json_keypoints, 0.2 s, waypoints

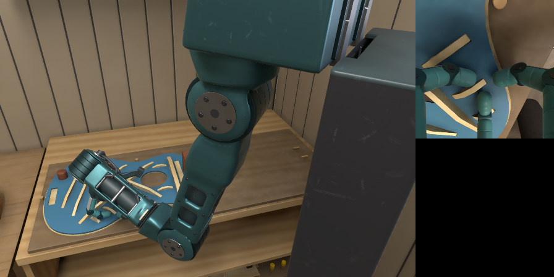R 452 -22 19, 1 -5 -100, -53 85 -4, 23, tips 0 -20 137, 17 10 136, -17 10 137. Base. Camera -124 366 665, 47 -71 -52, -83 -56 0
{"arm": {"points": [451.0, -16.8, 139.2, 463.3, -40.8, 20.3, 440.6, -4.2, 18.4], "thumb": [0.0, -20.2, 136.9], "index": [16.8, 9.7, 136.4], "middle": [-17.1, 9.9, 136.9]}, "base": [0.0, 0.0, 0.000]}

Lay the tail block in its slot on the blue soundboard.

{"arm": {"points": [450.1, -17.8, 150.1, 462.5, -42.0, 31.3, 439.7, -5.1, 29.3], "index": [17.1, 9.9, 136.4], "middle": [-17.3, 10.1, 136.9]}}
